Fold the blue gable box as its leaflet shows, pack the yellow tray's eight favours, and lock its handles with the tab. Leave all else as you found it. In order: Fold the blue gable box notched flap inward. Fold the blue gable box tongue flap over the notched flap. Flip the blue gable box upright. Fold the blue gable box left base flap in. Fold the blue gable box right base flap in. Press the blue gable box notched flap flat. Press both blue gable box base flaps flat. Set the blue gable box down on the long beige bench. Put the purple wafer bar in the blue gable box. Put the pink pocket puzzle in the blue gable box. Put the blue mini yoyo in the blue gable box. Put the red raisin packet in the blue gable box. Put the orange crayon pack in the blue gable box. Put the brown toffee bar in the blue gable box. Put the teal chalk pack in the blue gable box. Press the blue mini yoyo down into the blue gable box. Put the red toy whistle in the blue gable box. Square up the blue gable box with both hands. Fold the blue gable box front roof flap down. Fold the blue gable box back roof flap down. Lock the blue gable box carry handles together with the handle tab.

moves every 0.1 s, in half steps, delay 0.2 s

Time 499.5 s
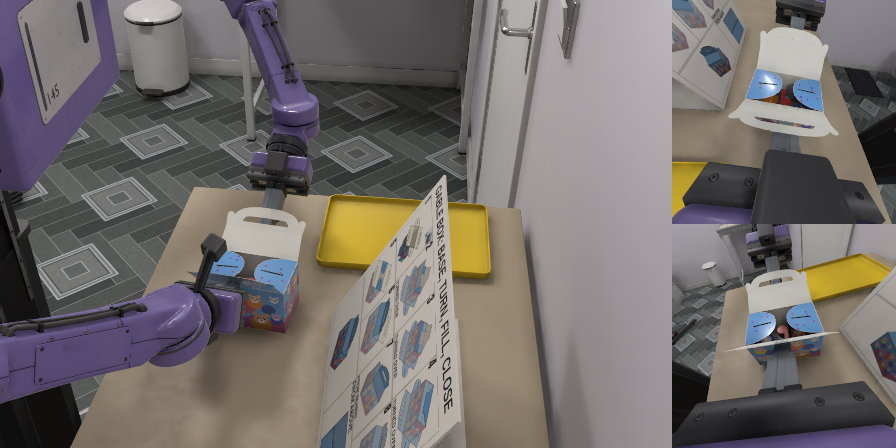C537 R465684461520550584597500477000e399622364 L474687496481549415402501522000e451616607

R507492533 L490484466
R506496532 L492488469
R503498524 L495492477
R501498513
hold
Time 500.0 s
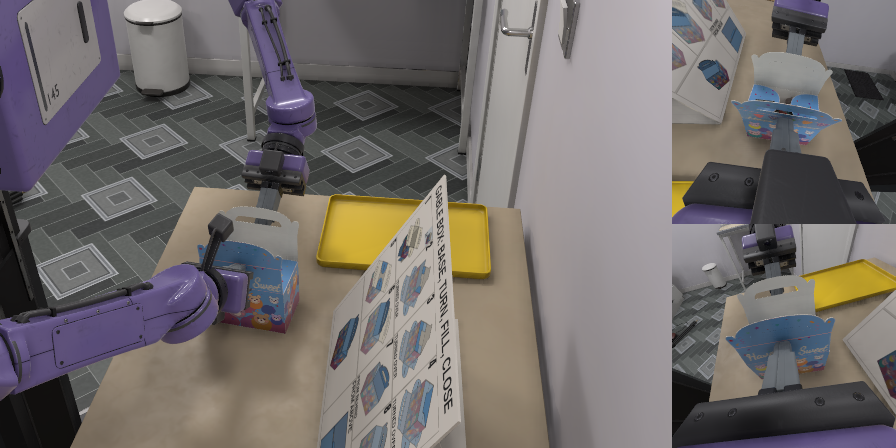C537 R467682468520549585597500477000e403624366 L473683490481549415402501522000e455615604

hold
hold
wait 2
R503500508e500512504 L498498489
R505502516 L494498480
R506502520 L493498474
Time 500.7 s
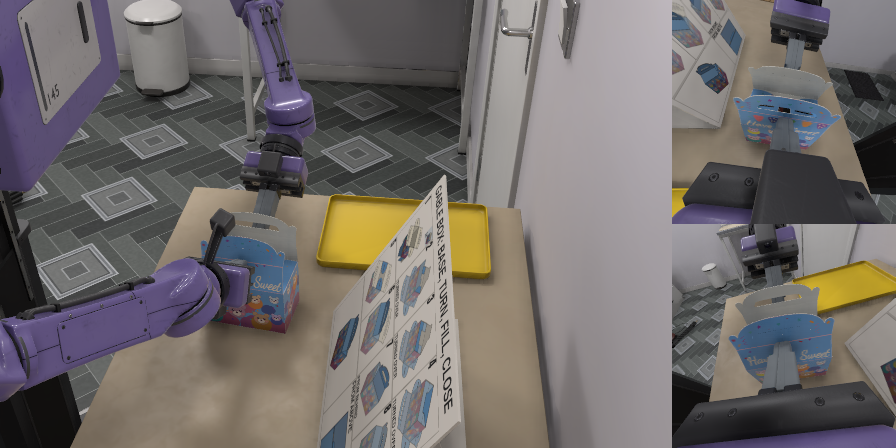C537 R467682469520550584597500477000e403624366 L472683488481549415402501522000e455615604

R505504518 L495500473
R504504514 L497502476
R502506511 L496504479
R502504511 L495504484
R501504509 L495504489
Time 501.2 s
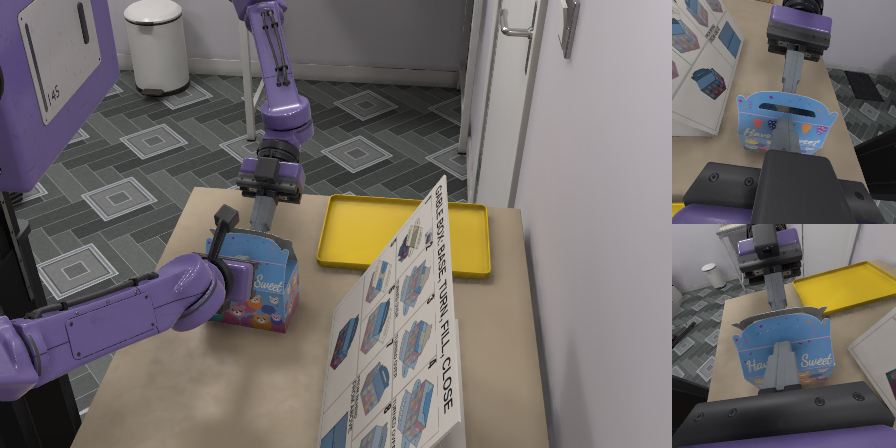C537 R468683473520550585597500477000e405627368 L471683483481549415402501522000e458616600

R503504508 L496504490
R502504506 L497504492
R502504506 L497506492
R500504504 L497506492
R500504504 L498506494
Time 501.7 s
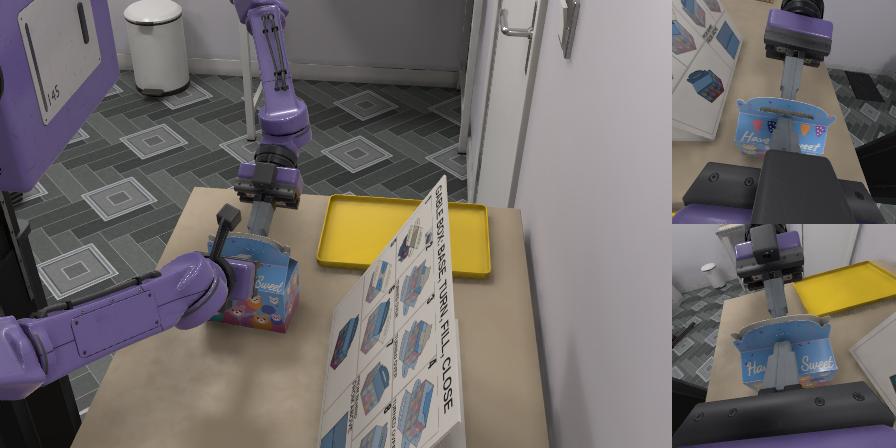C537 R468684474520550584597500477000e406628368 L471684481481549415402501522000e459616599

L498504494
hold
hold
hold
hold
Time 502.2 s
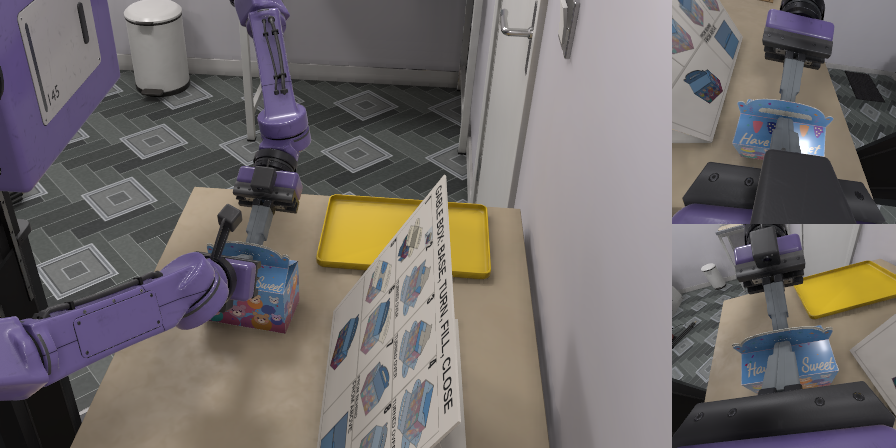C537 R468684475520549585597500477000e407628369 L470685480481549415402501522000e460617598

hold
R501498497500498500500 L501500502
R500496496 L502496503
R500494493 L503494508
R499492491 L504492510
R498492489 L502492511
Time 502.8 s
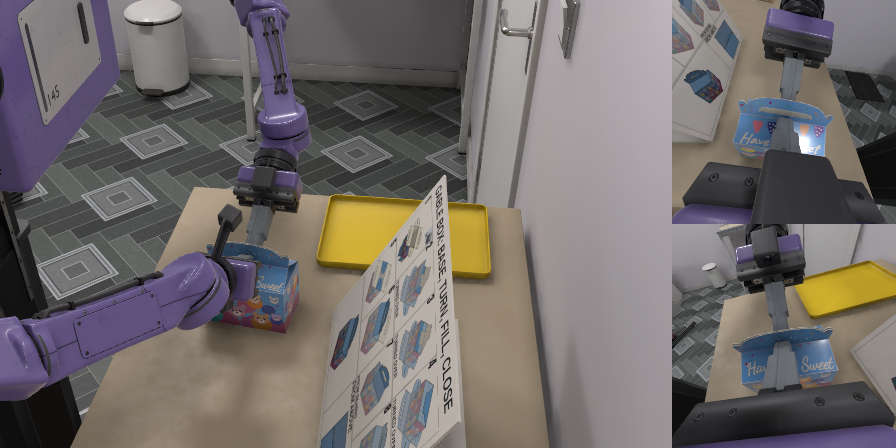C537 R468684474520550585597500478000e406628368 L471684481481549415402501522000e459617598

R496492486 L502492515
R496492479 L504494521
R494494471 L506496529
R492496465 L507498533
R491500463498500501500 L505500537
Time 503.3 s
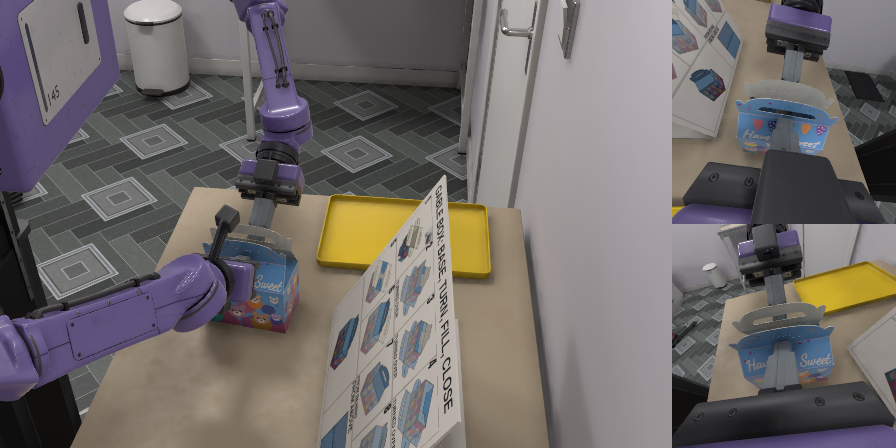C537 R468682471520549585597500478000e404626367 L472683484481549415402501522000e458615601

R490496466489500502500 L502494541
R492490469480500506500 L500488545
R492486472469500508500 L499482548
R495486473465500508500 L497482547
R494486475468500506500 L497484540
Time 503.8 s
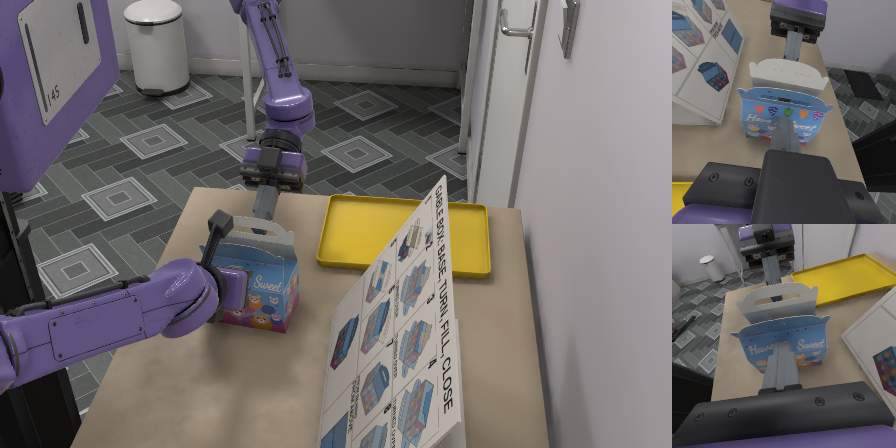C537 R466681464518557580598500478000e402619364 L472681493481549415402501522000e452613607

R496488479474500504500 L496488531
R498492485
R499496491492500503500
hold
L501500502
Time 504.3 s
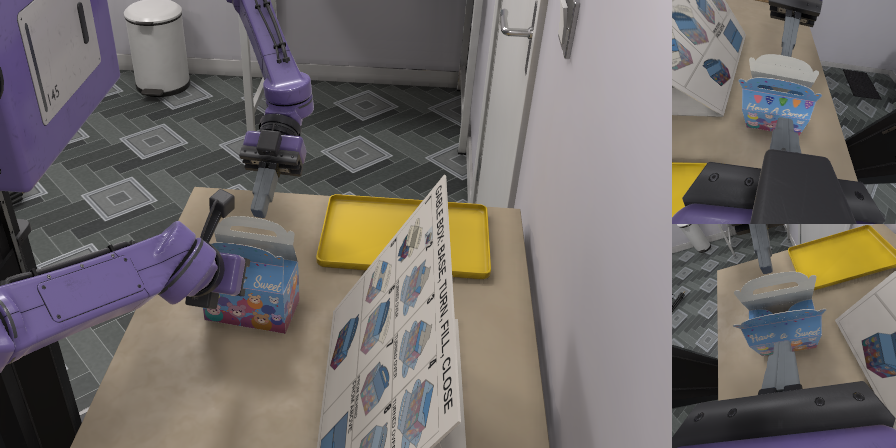C537 R465679460516570569597499478000e403615363 L471679499481549415402501522000e448611611

hold
hold
Re497506502
R504500500 B499500500
R506500498 B497500500
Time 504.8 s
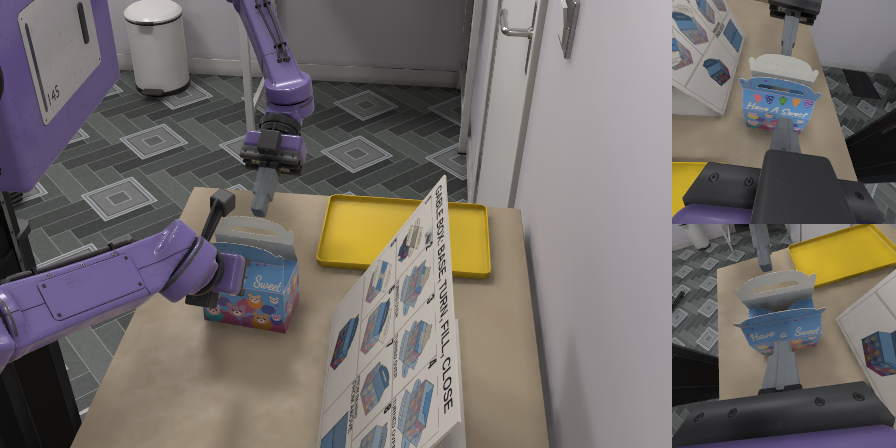C537 R465679460516570569598500478000e403615363 L472679499481549415402501522000e448611611

R511500498 B495500500
R513500499 B494500500
R518498498 B493500500
R521500499 B491500500
R524500497 B490500500
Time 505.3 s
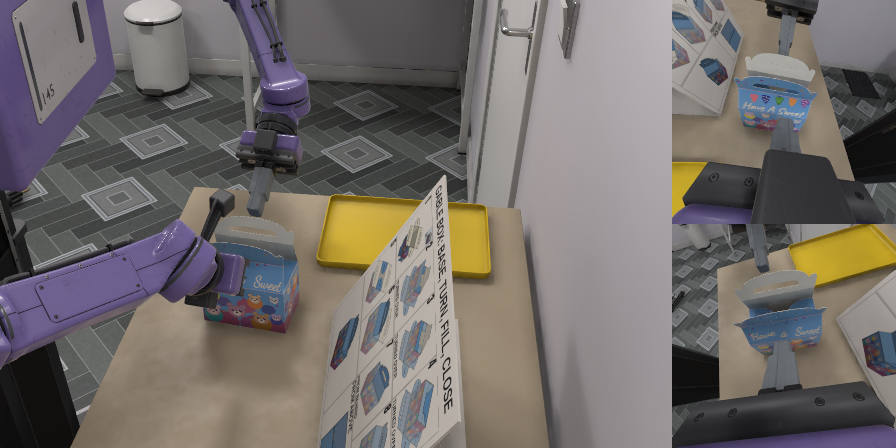C537 R465679460516570569598500478000e402616364 L469679499481549415402501522000e446611611

R526500496 B488500500
R530500495 B487500500
R533498496 B486500500
R536498496 B486500500
R539500494 B485500500
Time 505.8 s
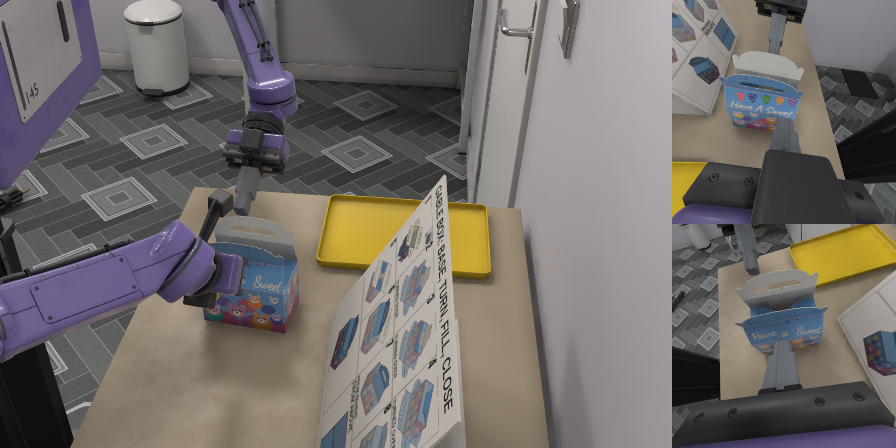C537 R464679460516570570598500478000e399618366 L463679500481549415402501522000e440611612

R540500496 B484500500
R542500495e521516511 B483500500
R542498495 B483500500
R542500495 B483500500
R545500496 B482500500
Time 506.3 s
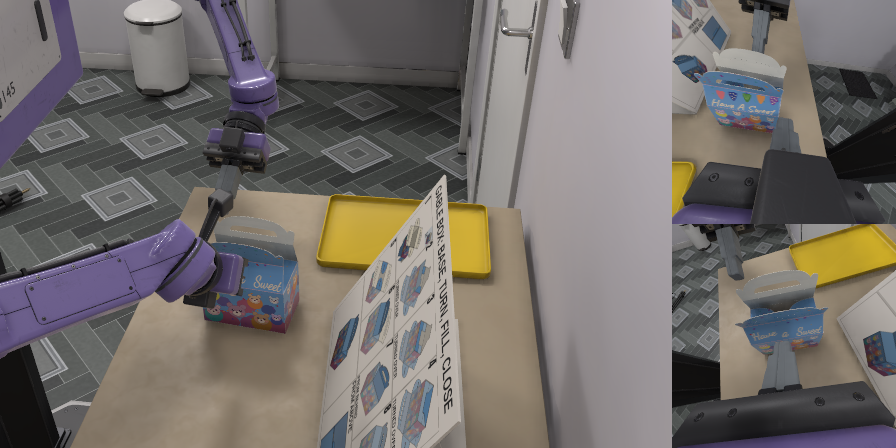C537 R464679460516570569598500478000e395620368 L455679501481549415402501522000e431611613

R545500496 B482500500
R545500496 B483500500
R542498495 B483500500
R542500495e521514515 B483500500
R542500495 B484500500
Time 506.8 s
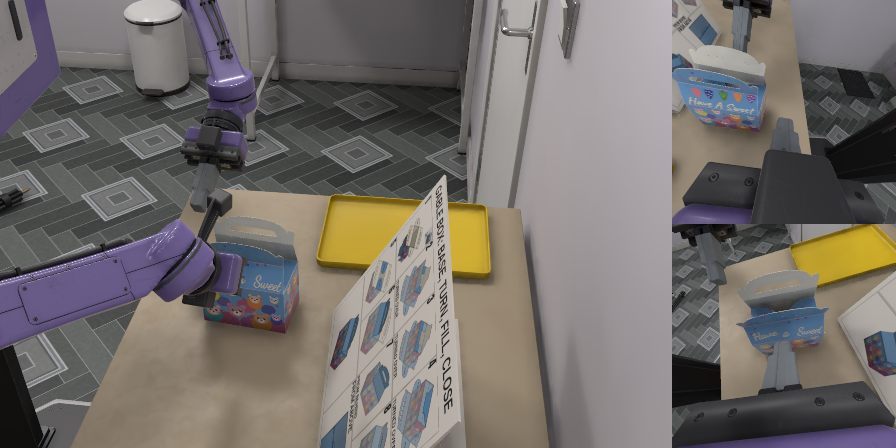C537 R464679460516570570598500478000e391622372 L446679502481549415402501522000e422611614

R539500494 B485500500
R537500495 B486500500
R536500496 B486500500
R533500496 B487500500
R528500496 B489500500
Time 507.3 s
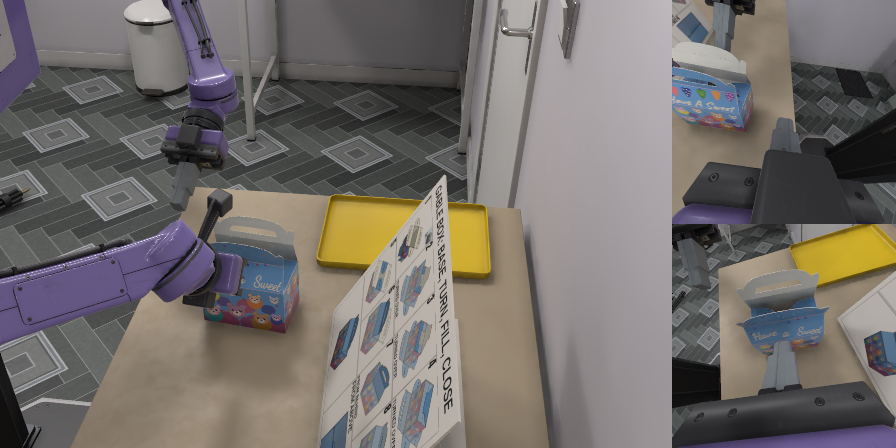C537 R464679460516570570598500478000e388624376 L437679503481549415402501522000e414611615

R526500496 B490500500
R524500497 B491500500
R522500498 B493500500
R515498498 B495500500
R513500499 B496500500
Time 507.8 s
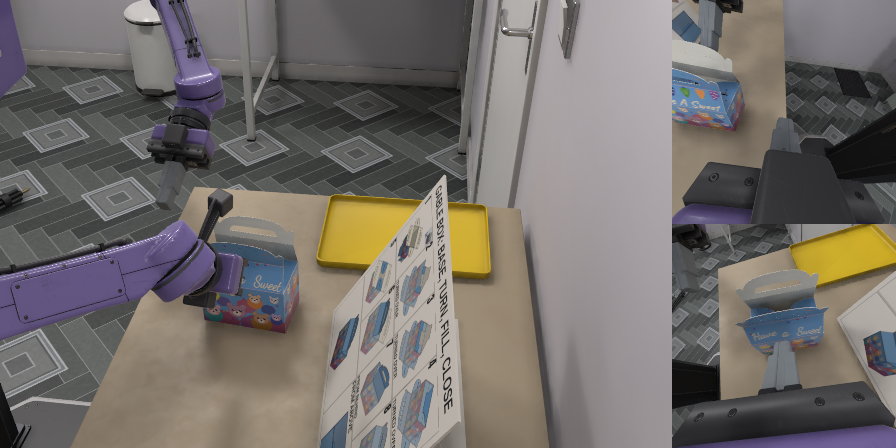C537 R464679460516570570598500478000e386625379 L433679503481549415402501522000e409611616

B497500500
hold
R502500499
hold
hold
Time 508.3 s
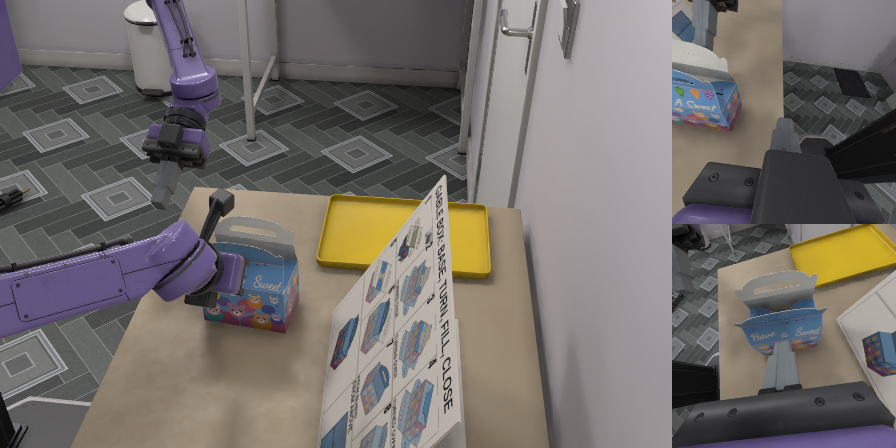C537 R465679460516570569598500478000e386625380 L432679504481549415402501522000e408611616

hold
hold
L503494489501490502500
L508490479504478502500
L510486470507466503500
L510484468507460503514
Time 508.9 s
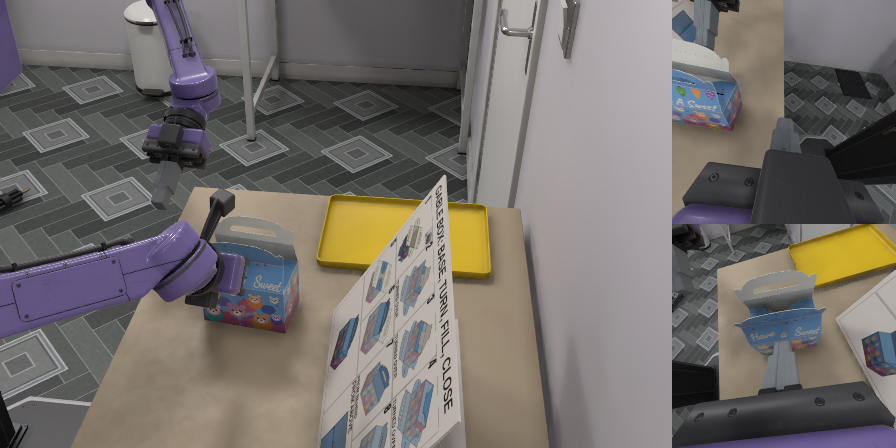C537 R465679460516570569598500478000e386625380 L433678502487550415401500515000e408610616

L509484466507456503508
L508482467505454504500
L510484470506454506509
L512486478506454506519
L518490484508452505500
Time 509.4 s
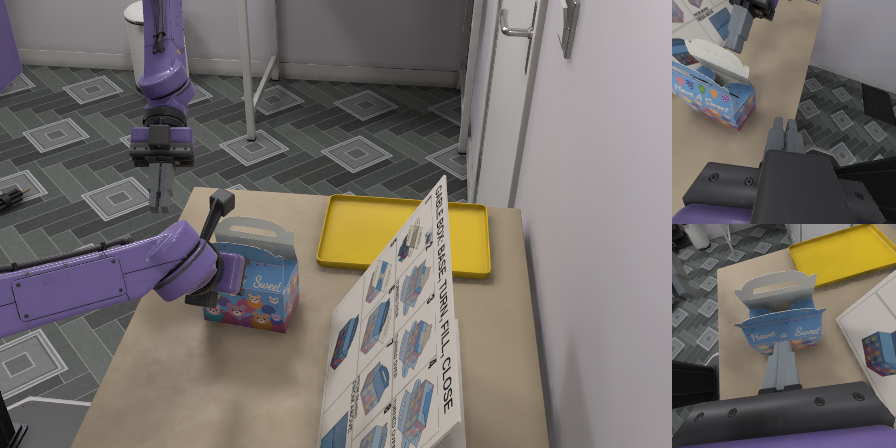C537 R465679460516570569598500478000e386625380 L434675495511554416401496485025e418598609

L519492488509452504509
L516492488509452504500
L515494486509454504510
L513494483509454504500
L514494482509454504509
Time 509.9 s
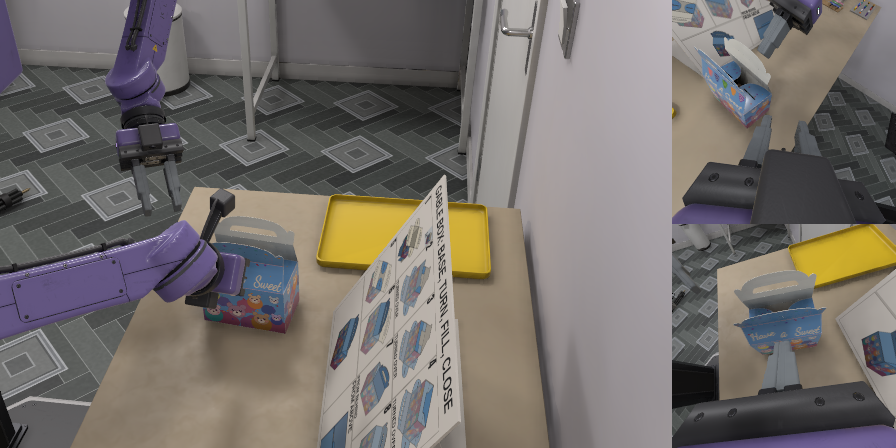C537 R465679460516570569598500478000e386625380 L438673492535559427412495454044e429579589

L512494481509452504500
L513494483508452505510
L513494483508452505500
L514496484508454505511
L516498485508454505500
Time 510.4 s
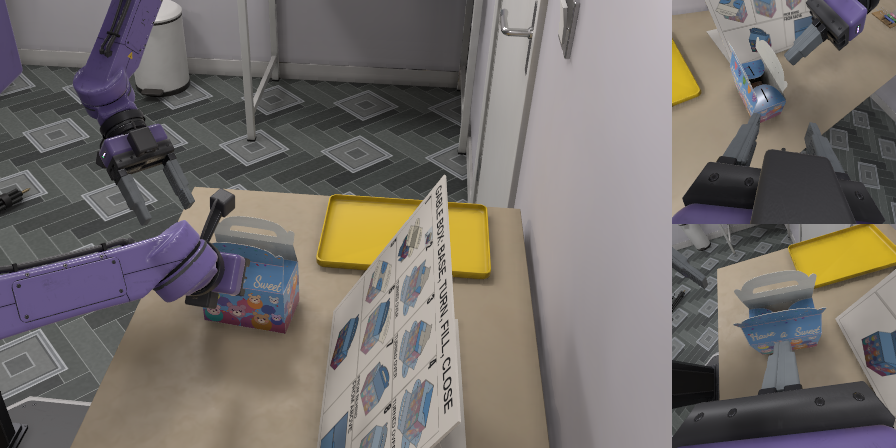C537 R465679460516570569598500478000e386625380 L440672489553563443429495429063e433574571

L518500484508454505511
L520500483508454505500
L520502483508454505505
L523504481508454505500
L526510481508456505500e502522442
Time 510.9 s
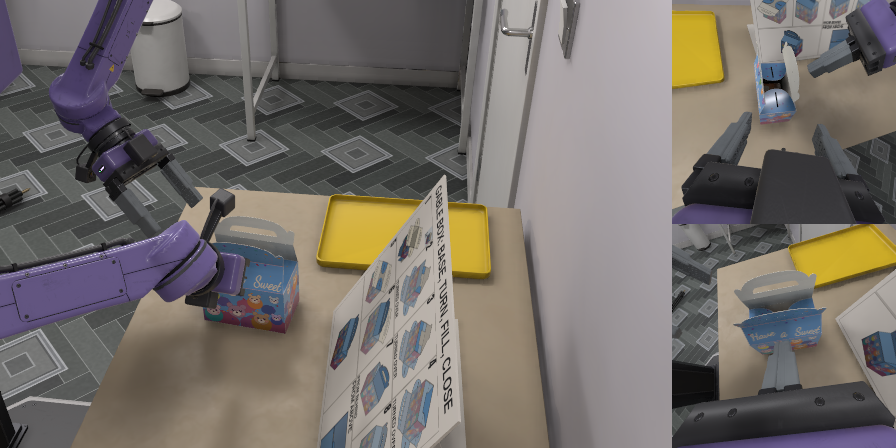C537 R465679460516570569598500478000e386625380 L444672486565568466456498410090e434573555

L529518482507464503500
L533524484504476502500
L530526488503486501500
L526522493
L515516498500498500500
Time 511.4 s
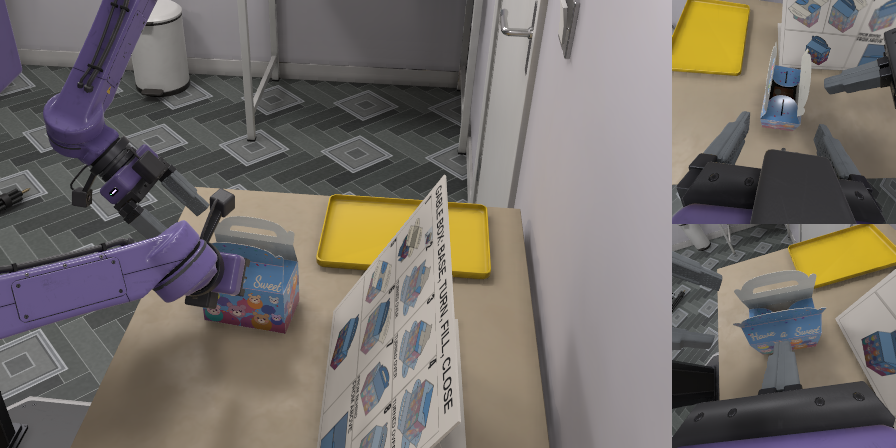C537 R465679460516570569598500478000e386624380 L450676482570570485478501403090e435578546

hold
hold
L500500500
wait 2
L509502499500500500488
L519504500500500500478
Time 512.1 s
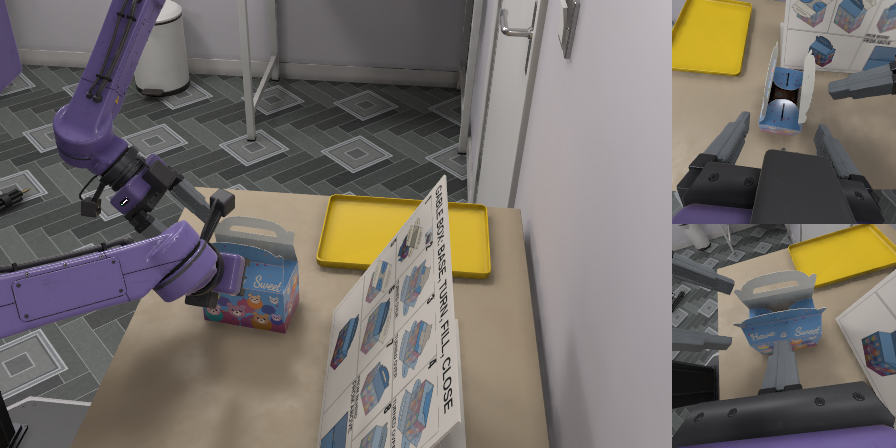C537 R465679460516570569598500478000e386624380 L452678482570570485479501402090e435580546

L527506497
L530506495500500500492
L527504495
L523504495500502500491
L517502497
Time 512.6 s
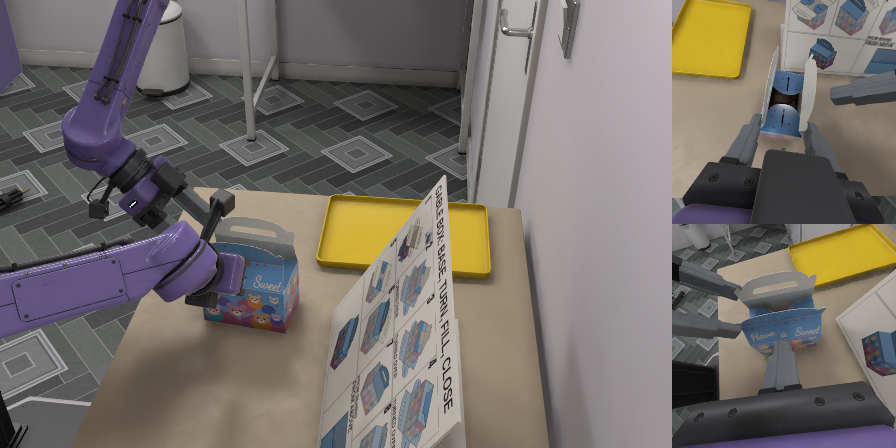C537 R465679460516570569598500478000e386624380 L456679481570570485479501402060e435581547

L511502498500500500490
L504504500
L502506499500500500490
L500510500
L500510500500500500490
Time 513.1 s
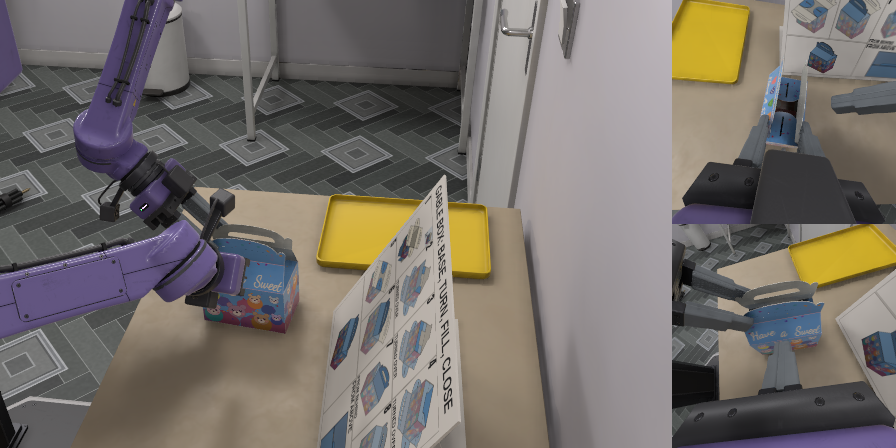C537 R465679460516570569598500478000e386624380 L459679481570570485478501402031e436582547

L498512501
L498512501500500500494
L500514500
L500514500500500500495
L500512500500500500496
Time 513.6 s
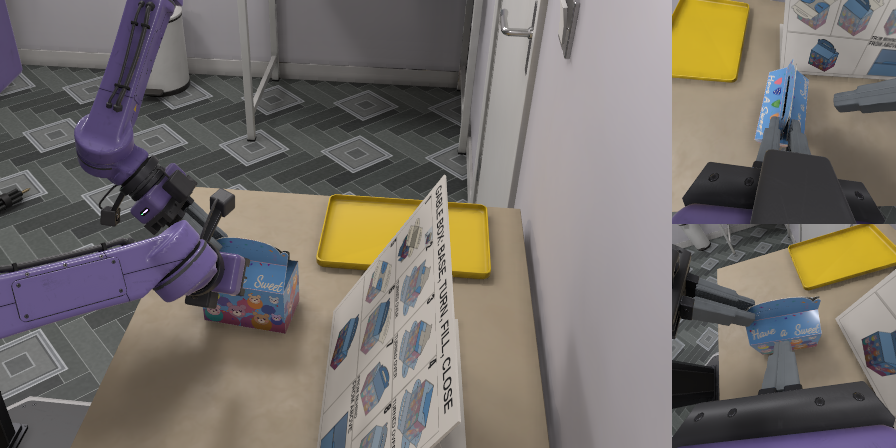C537 R465679460516570569598500478000e386624380 L459682481570570485478501402015e436583546

L500508500
L500506500
hold
hold
hold
